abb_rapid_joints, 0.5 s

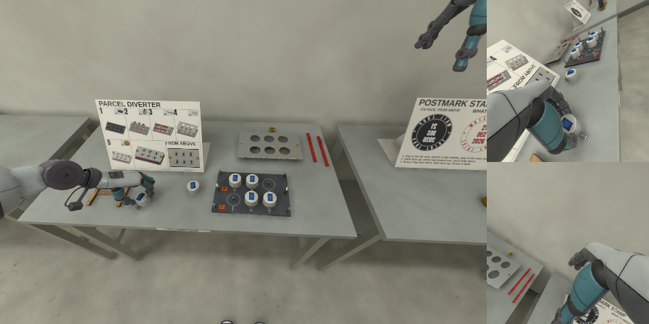R joints -2 121 18 103 -77 50 -152, 669 -466 490, 0 0 -100, 100 0 0, 119, tips 21 -14 152, 30 130 154, 6 130 155. L joints 95 88 -114 116 99 -27 -36, 475 414 36, 0 -1 -100, -64 76 0, 41, tips 22 -27 153, 30 -88 154, 5 -88 154. Torso joints 539. Base. Head 3 50. Camera 143 3 663, 64 3 -77, 4 -100 0
T_ROB_R: MoveAbsJ [-1.7,121.2,18.3,103.3,-77.0,49.8,-152.4], vmax, fine, tool0;
T_ROB_R: g_MoveTo 119.0;
T_ROB_R: Set_thumb [21.3,-13.6,151.9];
T_ROB_R: Set_index [30.0,129.6,153.6];
T_ROB_R: Set_middle [5.7,130.3,154.5];
T_ROB_L: MoveAbsJ [95.3,88.1,-114.4,115.7,98.7,-27.4,-36.5], vmax, fine, tool0;
T_ROB_L: g_MoveTo 41.0;
T_ROB_L: Set_thumb [21.8,-26.8,152.8];
T_ROB_L: Set_index [30.3,-88.2,154.4];
T_ROB_L: Set_middle [5.5,-88.2,154.0];
Set_torso [539.1];
Set_base [0.0,0.0,0.0];
Set_head [2.6,50.0];

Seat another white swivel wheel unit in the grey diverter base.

T_ROB_R: Set_thumb [21.2,-13.5,151.9];
T_ROB_L: MoveAbsJ [95.4,88.2,-114.4,115.8,98.7,-27.5,-36.5], vmax, fine, tool0;
T_ROB_L: g_MoveTo 25.3;
T_ROB_L: Set_thumb [23.9,-56.3,144.8];
T_ROB_L: Set_index [29.8,-67.5,149.0];
T_ROB_L: Set_middle [5.8,-76.9,151.3];
Set_base [0.0,0.1,0.0];
